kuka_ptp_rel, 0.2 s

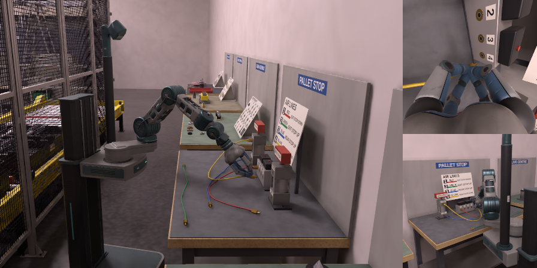R joints -42 65 38 91 -16 13 30, 758 -33 75, 65 2 -76, 56 -70 45, 5, tips 0 -14 157, 6 0 158, 0 10 158, -10 0 158. Torso joints 578. Base. Camera 891 -1670 670, -21 95 -24, 97 22 1

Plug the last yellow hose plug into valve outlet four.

PTP_REL {A1 1.69, A2 -2.12, A3 1.53, A4 -2.43, A5 -1.27, A6 1.72, A7 -1.05}
GRIP(0.0)
